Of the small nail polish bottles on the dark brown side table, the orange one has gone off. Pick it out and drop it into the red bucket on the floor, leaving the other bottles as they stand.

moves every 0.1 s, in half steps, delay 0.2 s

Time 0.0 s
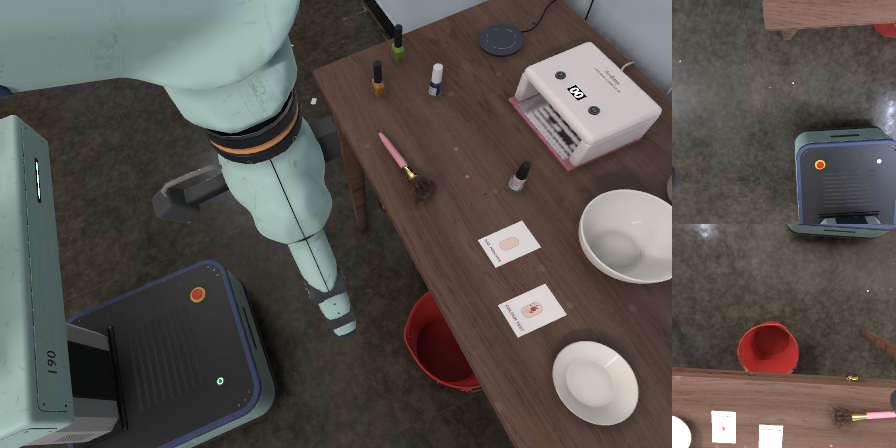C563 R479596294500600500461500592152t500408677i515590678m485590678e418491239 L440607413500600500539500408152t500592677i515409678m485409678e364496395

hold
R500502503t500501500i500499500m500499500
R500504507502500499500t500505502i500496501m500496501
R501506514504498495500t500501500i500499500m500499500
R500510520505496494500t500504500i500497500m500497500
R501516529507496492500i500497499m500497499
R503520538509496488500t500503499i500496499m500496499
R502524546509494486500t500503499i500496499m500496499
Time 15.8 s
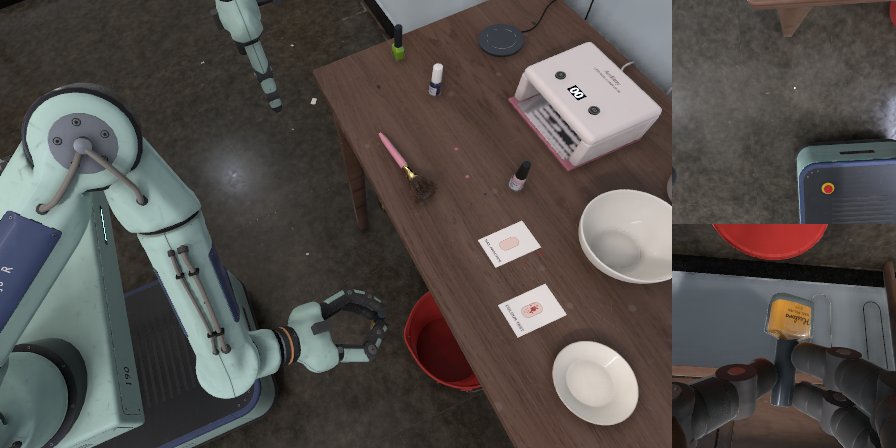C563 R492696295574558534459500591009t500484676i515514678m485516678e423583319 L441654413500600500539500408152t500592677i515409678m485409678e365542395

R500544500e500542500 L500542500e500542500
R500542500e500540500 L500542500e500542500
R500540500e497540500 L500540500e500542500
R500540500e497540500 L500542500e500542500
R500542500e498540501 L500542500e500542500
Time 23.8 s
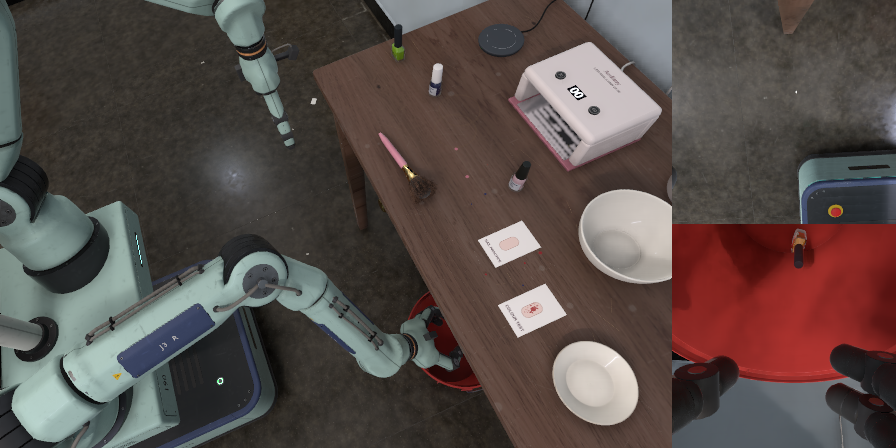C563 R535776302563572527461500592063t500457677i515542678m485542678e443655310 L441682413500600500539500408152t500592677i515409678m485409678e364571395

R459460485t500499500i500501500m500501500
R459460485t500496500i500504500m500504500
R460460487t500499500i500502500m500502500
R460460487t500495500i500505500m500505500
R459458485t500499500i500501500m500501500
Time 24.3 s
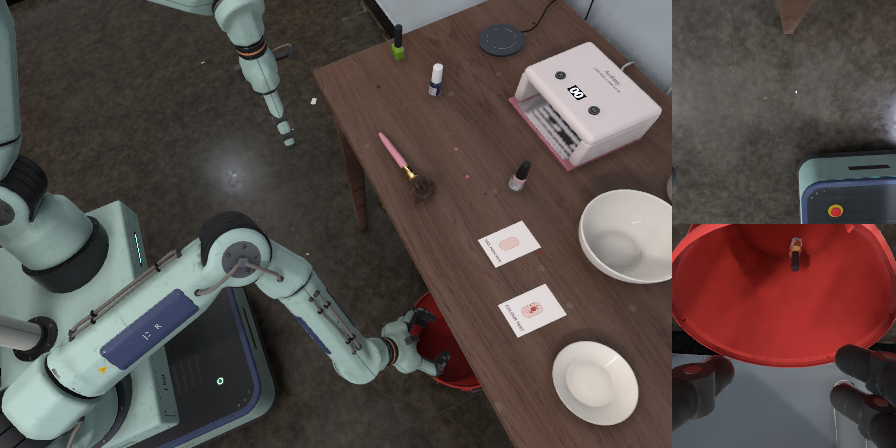C563 R524765298564572527461500592071t500453677i515546678m485546678e440642313 L441682413500600500539500408152t500592677i515409678m485409678e364571395

R459458485t500496500i500504500m500504500
R459460485t500498500i500502500m500502500
R460460487t500495500i500505500m500505500e480462510
R462460486t500499500i500501500m500501500
R462464486t500496500i500504500m500504500
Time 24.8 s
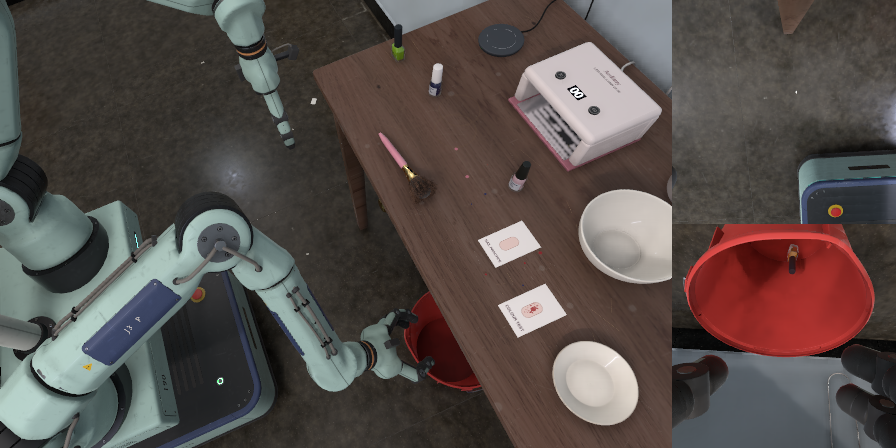C563 R513754295564572527461500592079t500448677i515550678m485550678e435631315 L441682413500600500539500408152t500592677i515409678m485409678e364571395

R466466485t500498500i500502500m500502500
R472472489t500495500i500505500m500505500
R477476489t500499500i500501500m500502500
R486484491t500496500i500504500m500504500
R491490494t500494500i500507500m500506500
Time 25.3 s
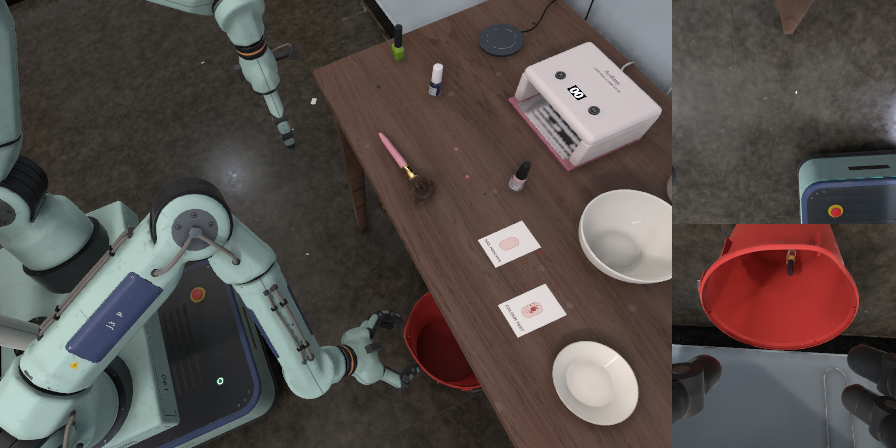C563 R504745291563573527461500592088t500444677i515555678m485555678e432622316 L441682413500600500539500408152t500592677i515409678m485409678e364571395

Rt500490500i500510500m500510500
Rt500489500i500511500m500511500
Rt500488500i500511500m500511500
Rt500487500i500511500m500511500
Rt500490500i500511500m500511500
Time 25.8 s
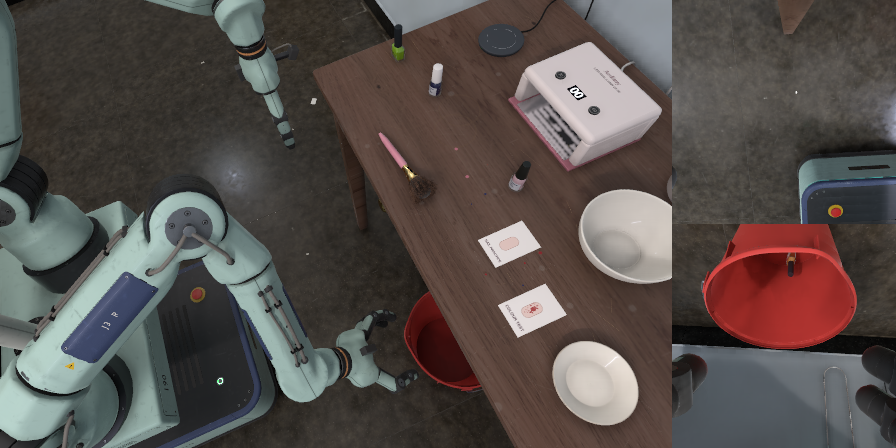C563 R503744291563573527461500592114t500431677i515567679m485567678e432621315 L441682413500600500539500408152t500592677i515409678m485409678e364571395

Rt500490500i500511500m500511500
Rt500489500i500511500m500511500
Rt500488500i500511500m500511500
Rt500495501i500508500m500509500
Rt500496500
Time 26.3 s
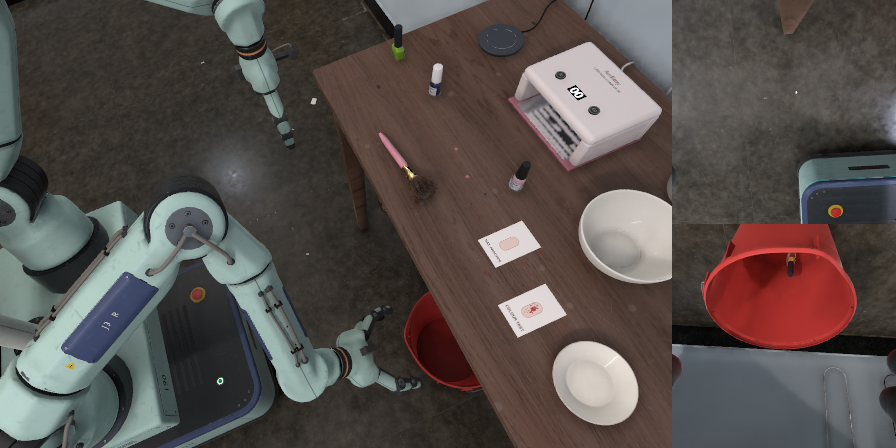C563 R503744291563573527461500592152t500410677i515588678m485588678e432621315 L441682413500600500539500408152t500592677i515409678m485409678e364571395

hold
hold
hold
hold
hold
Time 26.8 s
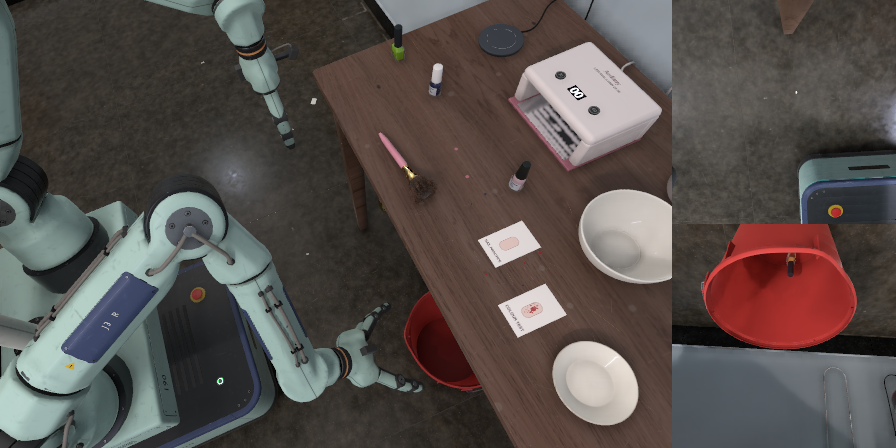C563 R503744291563573527461500592152t500408677i515590678m485591678e432621315 L441682413500600500539500408152t500592677i515409678m485409678e364571395

hold
hold
hold
hold
hold
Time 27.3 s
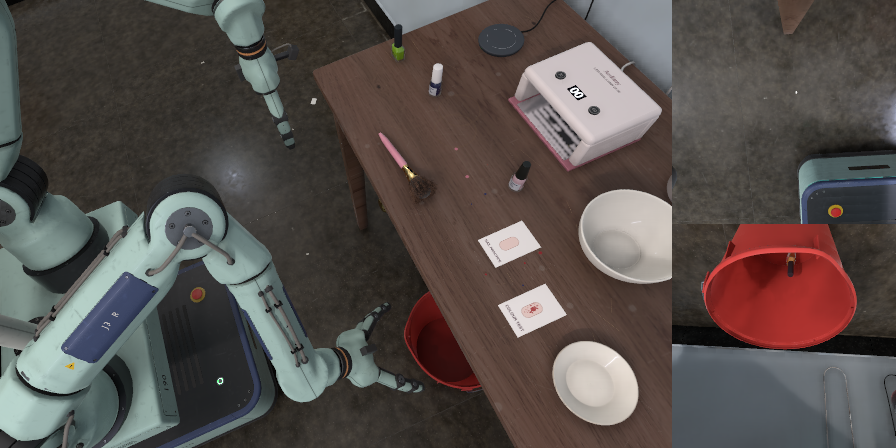C563 R503744291563573527461500592152t500408677i515590678m485591678e432621315 L441682413500600500539500408152t500592677i515409678m485409678e364571395

done
